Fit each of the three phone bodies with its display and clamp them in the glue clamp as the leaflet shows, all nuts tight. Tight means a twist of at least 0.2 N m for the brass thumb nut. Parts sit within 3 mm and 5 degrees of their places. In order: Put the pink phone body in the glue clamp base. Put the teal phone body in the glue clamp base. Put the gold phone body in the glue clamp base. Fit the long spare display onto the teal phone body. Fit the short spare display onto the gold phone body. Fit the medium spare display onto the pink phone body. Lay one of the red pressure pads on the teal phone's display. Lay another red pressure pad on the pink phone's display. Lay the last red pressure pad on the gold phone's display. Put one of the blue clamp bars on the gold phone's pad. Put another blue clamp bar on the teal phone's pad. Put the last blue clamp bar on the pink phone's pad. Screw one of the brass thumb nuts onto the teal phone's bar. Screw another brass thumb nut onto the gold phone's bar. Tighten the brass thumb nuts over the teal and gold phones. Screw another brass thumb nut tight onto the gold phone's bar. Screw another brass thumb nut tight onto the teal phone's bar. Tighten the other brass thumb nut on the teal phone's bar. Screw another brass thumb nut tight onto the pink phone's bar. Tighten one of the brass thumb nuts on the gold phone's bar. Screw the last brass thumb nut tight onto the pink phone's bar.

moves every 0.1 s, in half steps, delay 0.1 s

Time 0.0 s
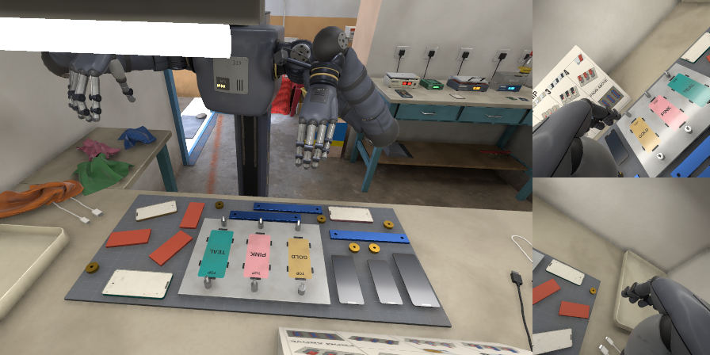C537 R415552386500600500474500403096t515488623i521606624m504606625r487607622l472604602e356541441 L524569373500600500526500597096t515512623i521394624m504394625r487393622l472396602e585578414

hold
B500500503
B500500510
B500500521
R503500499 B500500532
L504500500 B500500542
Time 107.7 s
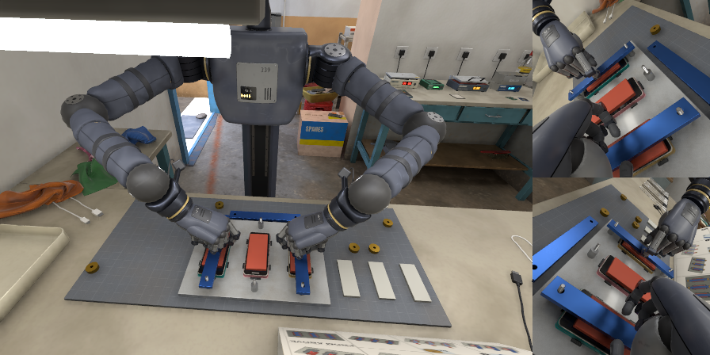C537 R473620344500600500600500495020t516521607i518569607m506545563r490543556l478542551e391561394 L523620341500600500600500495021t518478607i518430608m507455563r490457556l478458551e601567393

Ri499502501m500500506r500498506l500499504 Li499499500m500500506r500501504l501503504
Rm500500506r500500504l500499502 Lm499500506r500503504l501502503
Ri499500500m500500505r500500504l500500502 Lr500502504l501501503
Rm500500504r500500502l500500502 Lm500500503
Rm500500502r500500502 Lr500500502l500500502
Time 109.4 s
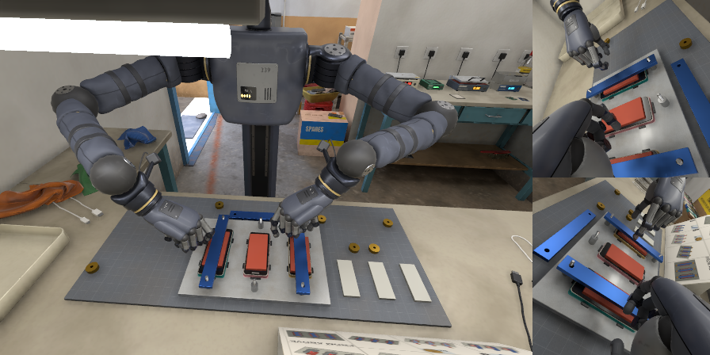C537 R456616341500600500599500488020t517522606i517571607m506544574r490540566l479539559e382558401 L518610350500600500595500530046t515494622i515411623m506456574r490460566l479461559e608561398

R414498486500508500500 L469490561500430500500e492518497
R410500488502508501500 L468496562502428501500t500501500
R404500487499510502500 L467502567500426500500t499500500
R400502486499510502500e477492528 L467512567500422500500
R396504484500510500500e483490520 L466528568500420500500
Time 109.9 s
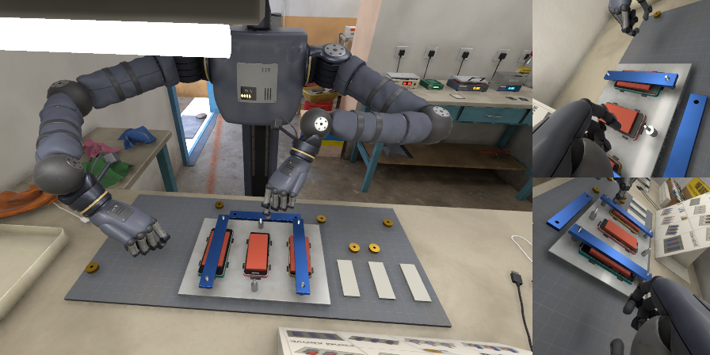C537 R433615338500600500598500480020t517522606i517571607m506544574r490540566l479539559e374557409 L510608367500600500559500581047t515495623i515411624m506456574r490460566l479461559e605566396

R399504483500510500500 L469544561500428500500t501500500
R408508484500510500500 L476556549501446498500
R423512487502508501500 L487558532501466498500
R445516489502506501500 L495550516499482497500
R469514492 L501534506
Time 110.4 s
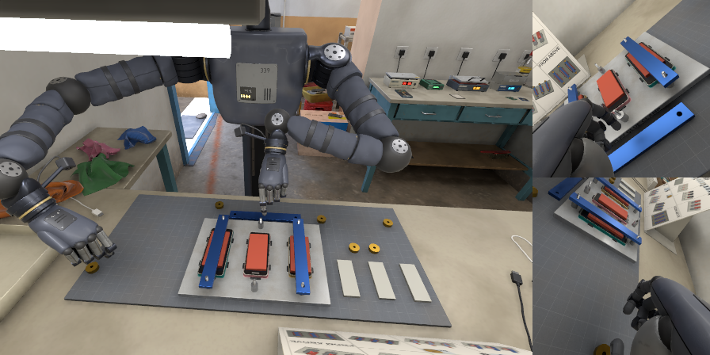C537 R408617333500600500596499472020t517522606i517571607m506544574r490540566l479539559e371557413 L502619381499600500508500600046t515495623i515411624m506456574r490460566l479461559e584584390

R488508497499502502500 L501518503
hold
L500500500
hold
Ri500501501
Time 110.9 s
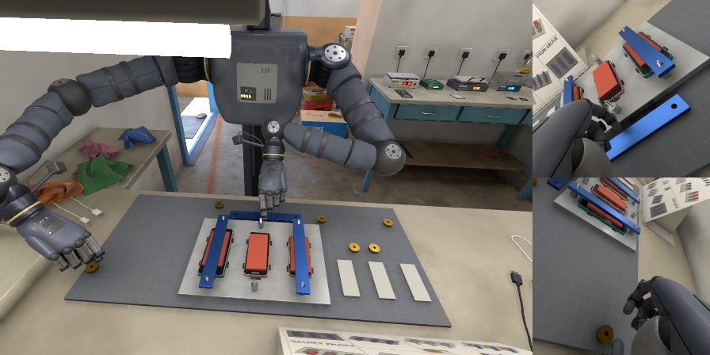C537 R403619332500600500595500470020t517522606i517571607m506544574r490540566l479539559e371558413 L502624382500600499505501600046t515495623i515411624m506456574r490460566l479461559e582587392

Rt501496507i500506509m499500508
Rt502485515i501518516m499508528
Rt499474516i505527514m499534545
Rt499473509i504523507m501556539
Rt499481502i504511502m501545521
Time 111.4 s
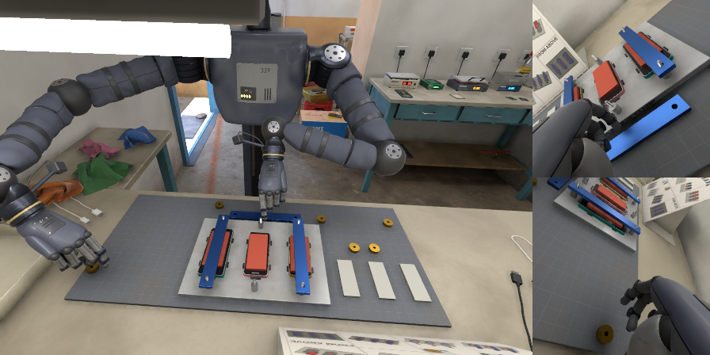C537 R403619332500600500595500470064t517501624i520597625m506564615r490540566l479539559e371558413 L502624382500600499505501600046t515495623i515411624m506456574r490460566l479461559e582587392

Rt498492499i503505500m501527503
Rt498497499m500513499
Rm500508499
Rt500506501i501492501m500492500 L500502500
R500502500t500511501i500485501m500488500 L500510500
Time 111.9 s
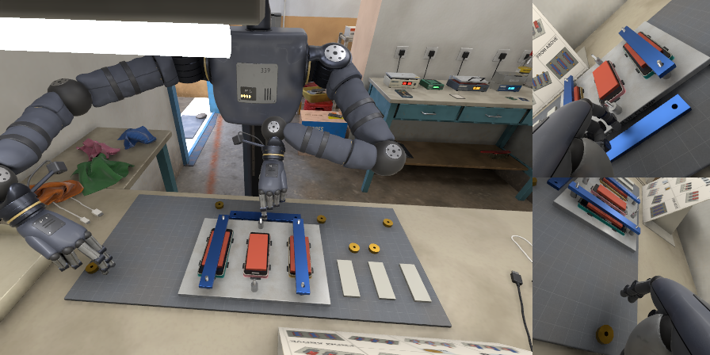C537 R403619332500600500595500470096t515488623i523605624m506605625r490540566l479539559e371558413 L502624382500600499505501600046t515495623i515411624m506456574r490460566l479461559e582587392

R499506502t500514501i500486501m500488500 L500516500
R499508502t500512500i500489500m500488500 L500514500
R499508502t500511500i500489500m500488500 L500510504e503498499
R500508500t500512500i500490500m500488500 L501506513
R500506500t500512500i500489500m500488500 L503502521
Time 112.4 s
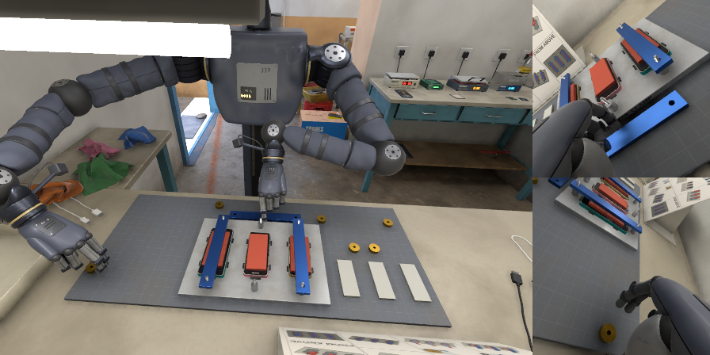C537 R403620333500600500595500470060t515508625i523582626m506584625r490540566l479539559e371558413 L502626382500600499505501600047t515495623i515411623m506456574r490460566l479461559e583587392

R500504500t500510500i500495500m500495500 L502502530t498500500
Rt500503500i500496500m500495500 L502500530i499502500
Rt500503500m500498500 L502500527
R500500500i500497500 L503500518i500503500
Rt500501500i500499500 L501500510
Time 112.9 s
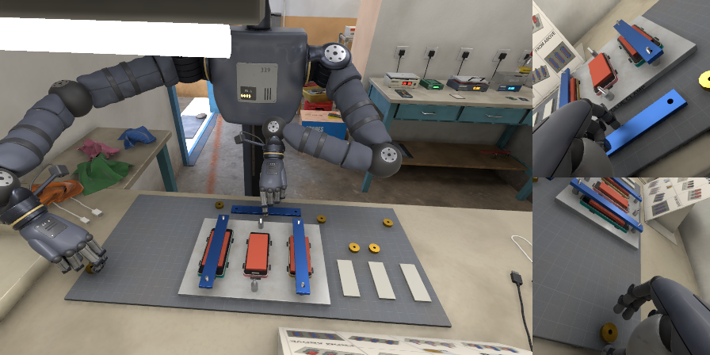C537 R403621333500600500595500470040t515519625i523574626m506574625r490540566l479539559e371559413 L503627389500600499505501600047t514495623i514409623m506456574r490460566l479461559e582589393

Rt500501500 Li500503500
hold
Li500503500
R499504502 L499496497t502498496i501501500
R499516502 L500490493t502491489
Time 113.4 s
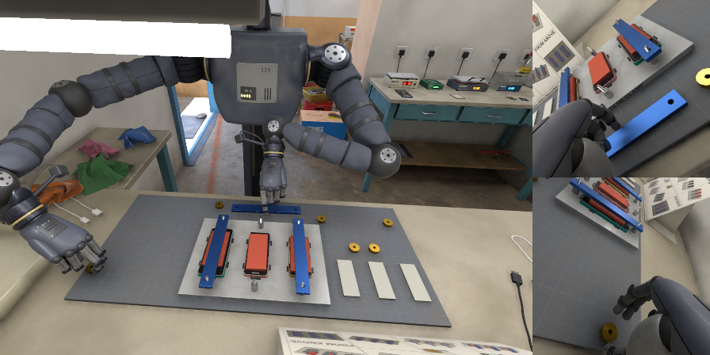C537 R403621333500600500595500470038t515520625i523573626m506574625r490540566l479539559e371559413 L503627390500600499505501600046t514495623i514412623m506456574r490460566l479461559e581590394

R499524502 L501486484500498500500t502489485i500499500
R499522502 L501492472500496500500t501489488
R502516501 L500500469t499500500i500503498
R502508501 L499506483t500500502i501510494m500500499r500500499l500500499
L499508494t501497498i500505492m500500501r500500501l500500501
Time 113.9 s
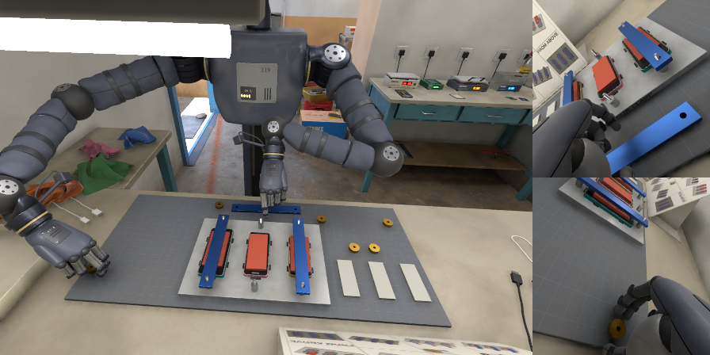C537 R403626333500600500595500470038t515520625i523573626m506574625r490540566l479539559e372561413 L503625384500600500503500600033t515483610i515414622m506456574r490460566l479461559e582588393

Lt501499496i501508487r500500501l500500501
Lt500501497i501507490
Lt500498499i501504494
Lt500493499i500500499m500500499r500500499l500500499
Rt500505500i500494500m500495500 Lt500498500i500501500m500501500
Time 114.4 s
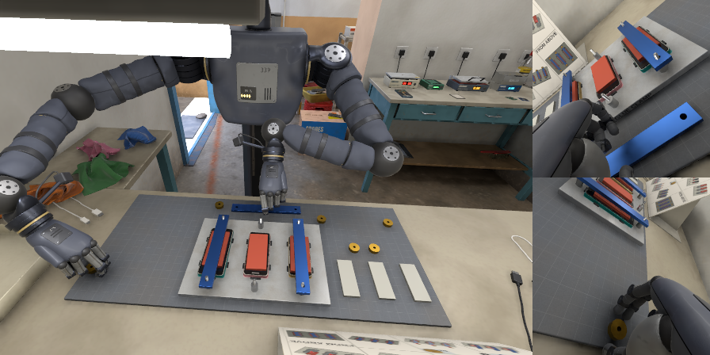C537 R403626333500600500595500470038t515520625i523573626m506574625r490540566l479539559e372561413 L503626384500600499503501600025t516481607i517426607m506456575r490460566l478461560e582589393

Lt500500499i500504499m500500499
Rt500505500i500494500m500495500 Lt500498499i501508498m500500497r500500497l501499498
Rt500505500i500494500m500495500 Lt500502500i500501500m499500500r500500501l501500500
Rt500505500i500494500m500495500 Lt500501501m500500501
Rt500505500i500493500m500495500 Li499496501m500500502
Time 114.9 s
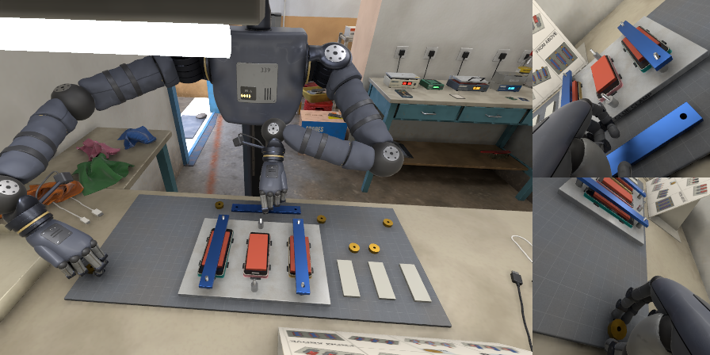C537 R403626333500600500595500470023t515527625i524565626m506566625r490540566l479539559e372561413 L503626384500600499503501600020t516479606i517430607m506456573r490460565l479461559e582589393

Rt499500500m500495500 Ll500500501
Rt500502499i500497499m500499500
Rt501509497i499495498m500498498r500500499l500500499
Rt502516496i499494498m500496498r500500497l500500497
Rt502518495i499492497m500493497l501500497
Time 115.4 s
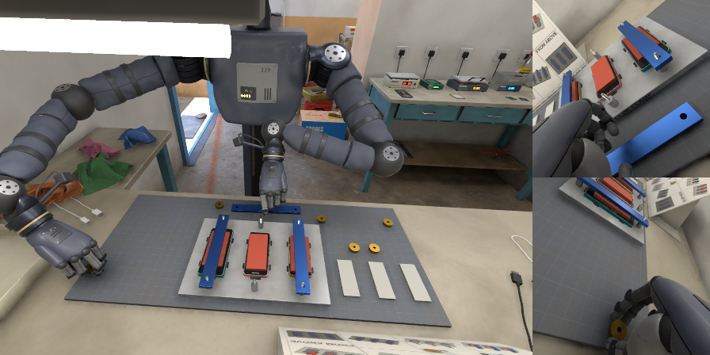C537 R403626333500600500595500470018t515529624i524561626m506563625r490540565l479539559e372561413 L503626384500600499503501600022t516479607i517427607m506456574r490460566l479461560e582589393

Ri499492497r500500497
Ri498491497m500492497r500500497l501501498
Rl500500498
Rm499492497r500500497l500500498
Rl500500498
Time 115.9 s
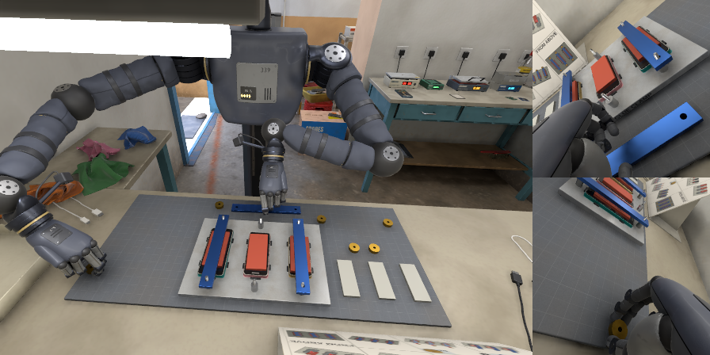C537 R403626333500600500595500470017t515530624i524560625m507563625r490540561l479540555e372561413 L503626384500600499503501600022t516479607i517427607m506456574r490460566l479461560e582589393

Rr500501497l500501498
hold
hold
Rr499501499l500501498 L501512498e503498499
L503524499e505500503
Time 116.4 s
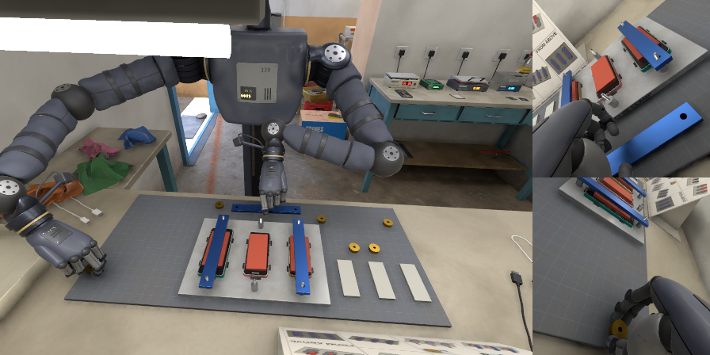C537 R403626333500600500595500470016t515530624i523560625m506563625r491541558l479541552e372561413 L503626384500600499503501600022t516479607i517427607m506456574r490460566l479461560e582589393

L502526501
Rr500501499 L502520501
R500500500 L500512500
hold
hold
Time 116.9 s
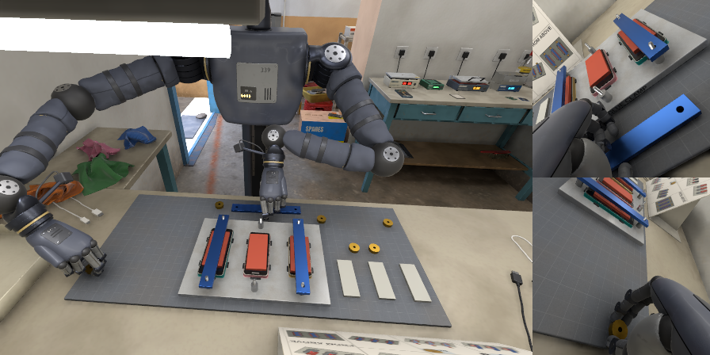C537 R403626333500600500595500470016t515530624i523560625m506563625r490542556l478542551e372561413 L503631384500600499503501600022t516479607i517427607m506456574r490460566l479461560e583589394

Lt501495500i500504501
hold
L499504502i501505501
L499506502t500502500i501505500
Li501505500
Li500505500
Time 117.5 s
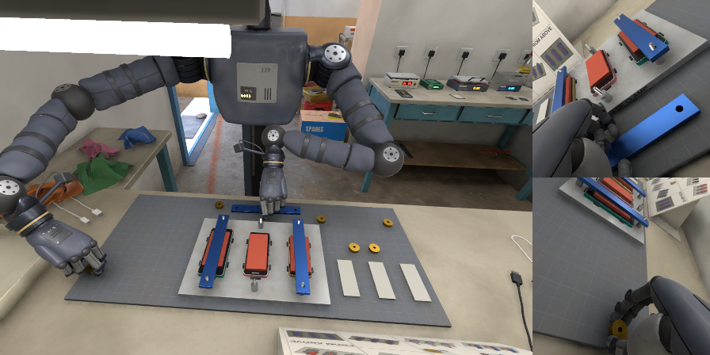C537 R403626333500600500595500470016t515530624i523560625m506563625r490542556l478542551e372561413 L503631384500600499503501600017t517476606i517431608m506456574r490460566l479461560e583589394

Li500505500
hold
Li500502500
Lt500498499i500502499m500500499r500500499l500500499
Lt501494499i501505498m500500497r500500497l500500497
Lt501492498i501508497
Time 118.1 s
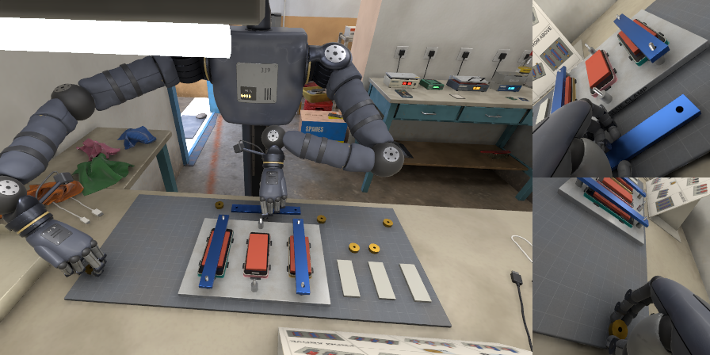C537 R403626333500600500595500470016t515530624i523560625m506563625r490542556l478542551e372561413 L503631384500600499503501600016t516477606i518435607m506456574r490460566l479461560e583589394

Lm500500497r500500497l501500497
Lt501493498i502509497m500500497r500500497
Lm500500497r500500497l501499498
Lm500500497r500500497l500499498
hold
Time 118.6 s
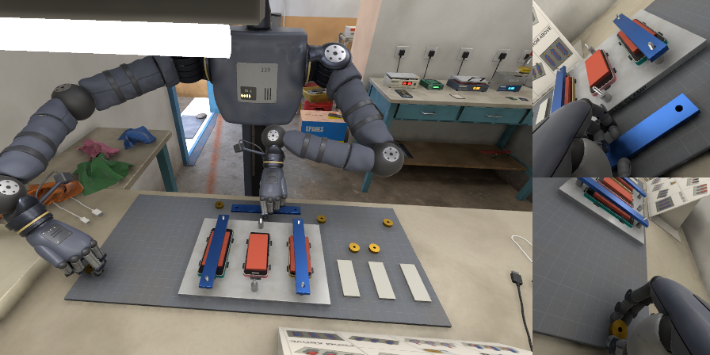C537 R403626333500600500595500470016t515530624i523560625m506563625r490542556l478542551e372561413 L503631384500600499503501600013t517474606i518435607m506456569r490460561l479461555e583589394

L500494500m500500497r500500497l500500498
L500476500500502500500
L496452488500514500500i501510496m500500497r499499498l500499498
L495430471500534500500
L495428452500552500500e549420479
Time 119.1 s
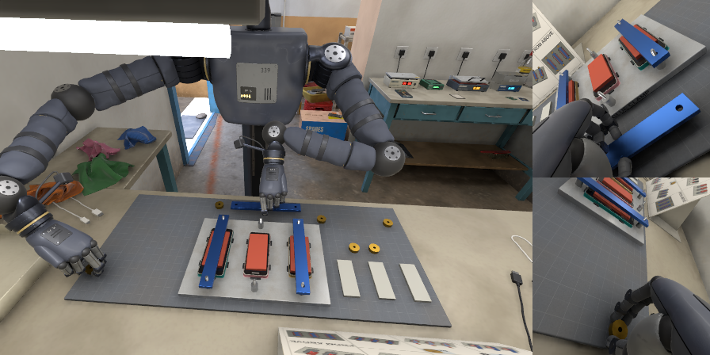C537 R403626333500600500595500470016t515530624i523560625m506563625r490542556l478542551e372561413 L503626383500600499507501600013t518473607i518435608m506456565r490460558l479460552e584587393

L493442441502564501500m500499499r500499499l500499499
L491458435502570501500
L490470434500574500500
L491478433500574500500r500498499
L492486431501574503500
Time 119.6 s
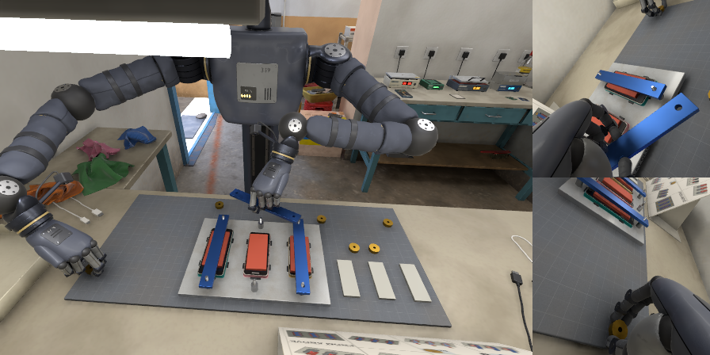C537 R403626333500600500595500470016t515530624i523560625m506563625r490542556l478542551e372561413 L501613368501600500561499580013t518474607i518435608m506455563r490459556l478458551e596569390

L495492430501572503500
L493500432501570503500
L491506435501568503500
L489512439499566502500
L493518448499556502500
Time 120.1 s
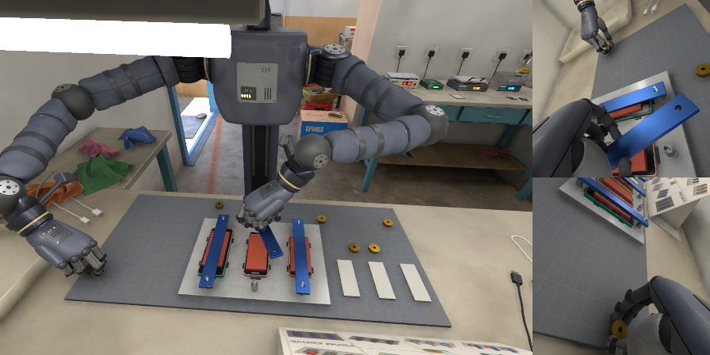C537 R403626333500600500595500470016t515530624i523560625m506563625r490542556l478542551e372561413 L499612351501600501596499526013t518474607i518435608m506455563r490457556l478458551e595561387

L494524465499540502500
L497522482499524502500
L498510492
hold
hold
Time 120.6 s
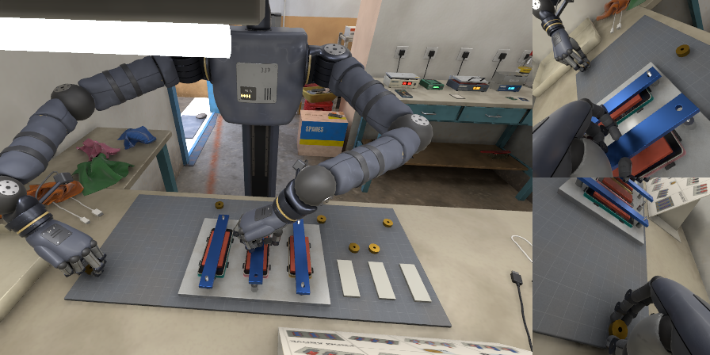C537 R403626333500600500595500470016t515530624i523560625m506563625r490542556l478542551e372561413 L497616342499600500600501495014t518474607i518435608m506455563r490457556l478458551e586565383

L501502503498504499500
L501506503498508499500
L499510502500506500500
L500512500
L500512500
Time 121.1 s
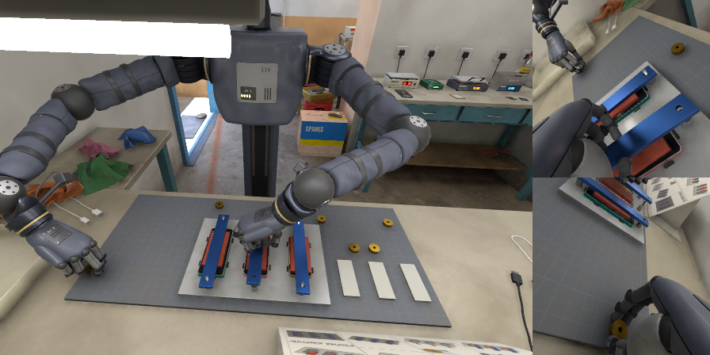C537 R403626333500600500595500470016t515530624i523560625m506563625r490542556l478542551e372561413 L497618342500600500600500491014t518474607i518435608m506455563r490457556l478458551e585565383

L500510500t499494496
hold
hold
hold
L502506501
L502514501
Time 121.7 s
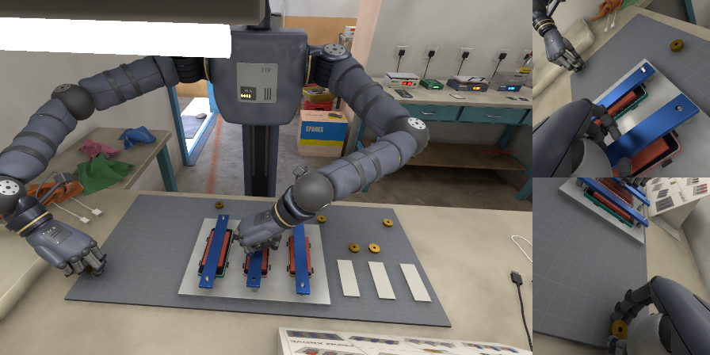C537 R403626333500600500595500470016t515530624i523560625m506563625r490542556l478542551e372561413 L497620342500600500600500491013t518473607i518435608m506455563r490457556l478458551e585567383

L502516501e498500499
L500510500
L500504500
hold
hold
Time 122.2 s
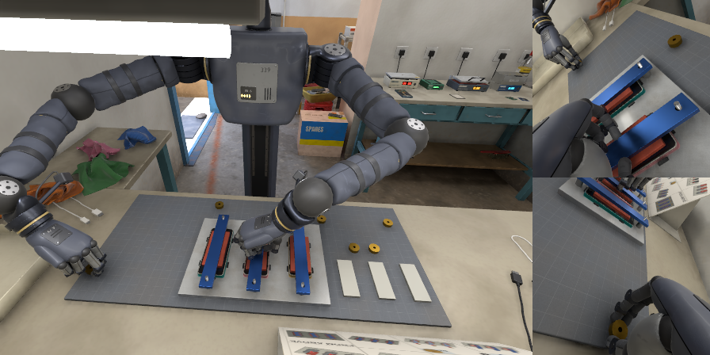C537 R403626333500600500595500470016t515530624i523560625m506563625r490542556l478542551e372561413 L497623342500600500600500491013t517473607i518435608m506455563r490457556l478458551e585567383

Lt499497498i500505498
L502500501t500500501i500501500
L502498501t500502500i500499500
L500494500t500504500i500497500
Rt501515496i499493498m500492496r500501500 L500486500t500505501i500496500
L500480500t500503500i500495500m500501503r500501502l500501501
L500486500t500501499m500500506r500503503l501503503
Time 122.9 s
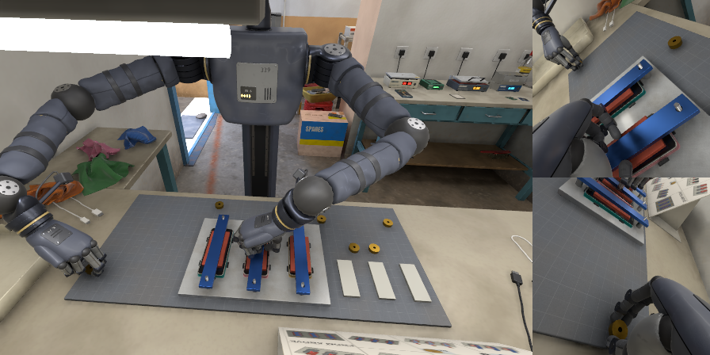C537 R403626333500600500595500470016t515530624i523560625m506563625r490542556l478542551e372561413 L497622342500600500600500491019t517477607i517432608m506455563r490457556l478458551e585567383

Lm500500506r500502506l500501504
L500498500500502500500i499500499m500500506r500501504l500501503
Lm500501505l500499504
Lm500501504r500500502
R503498499 L502498501500498500500
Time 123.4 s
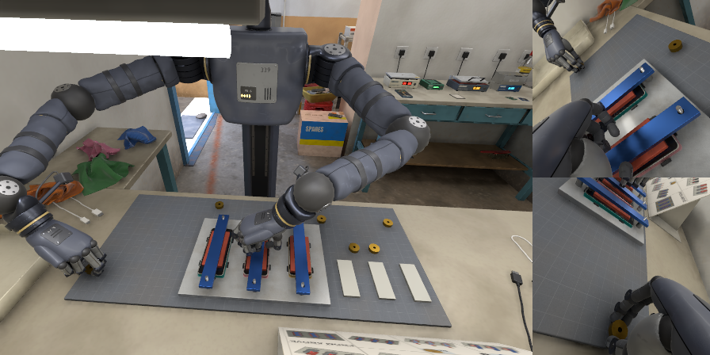C537 R403626333500600500595500470016t515530624i524560626m506563624r490543556l478542551e372561413 L498620342500600500600500490021t517478606i517429608m506456572r490460562l478460556e585566383

R508490498 L516492505500494500500r500500502l500500501
R519482496500498500500 L536486511500490500500r500500502
R539474494500496500500 L562484518500484500500r500500502l500501501
R559474493500496500500e508486484 L584484525500480500500r500500502
R572476491500496500500 L596490528500476500500
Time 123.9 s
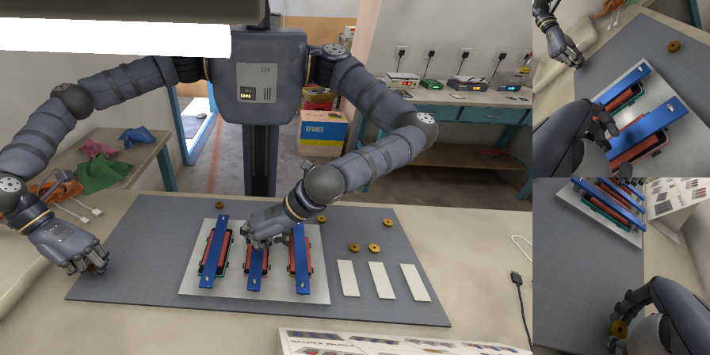C537 R407623332500600500596500471016t515530624i524560626m506563624r490543556l478542551e373560412 L505617344500600499600500498021t517478606i517429608m506457574r490460565l478460558e593564387

R578478493500496500500 L599494527502474501500l501500501
R579480491500494500500 L599498530502474501500e583480574
R577480487500494500500 L599496530500474500500e577472577
R580482487500494500500 L599496530501474498500
R581484488 L599498530501474498500
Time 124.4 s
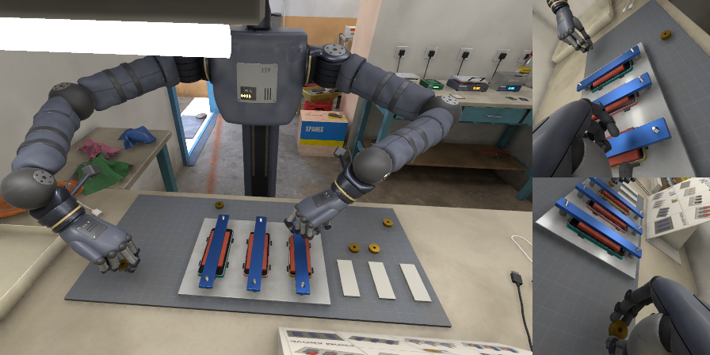C537 R427618330500600500597500476016t515530624i524560626m506563624r490543556l478542551e377558406 L531615352499600499598501521021t517478606i517429608m506457574r490460566l479460559e615559405

R580484487500496500500e534490462 L601500528500474500500
R580484487500494500500 L602500527502472501500
R581484488498494499500 L603502528502472501500
R583488489498494499500 L603502528500474500500
R580488489 L601502528501474498500
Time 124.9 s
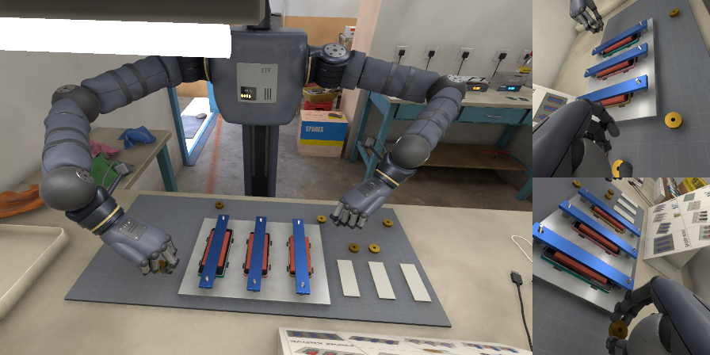C537 R449614326500600500598500480016t515530624i524560626m506563624r490543556l478542551e387557396 L558615360499600500589501545021t517478606i517429608m506457574r490460566l479460559e629552429

R579490488500496500500 L598502529501474498500
R571496488500496500500e546494468 L592506527500476500500
R560502491500496500500 L584510525500478500500
R540506492498496499500 L565514517500484500500
R525508497 L543514511500490500500
